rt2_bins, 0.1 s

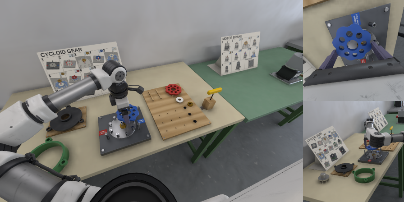R 635 -32 80, 1 0 -100, -100 0 -1, 102. Base. Camera 246 -27 534, 66 -24 -72, -34 -94 0

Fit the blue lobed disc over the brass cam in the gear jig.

0 122 135 125 128 129 127 41 128 128 128
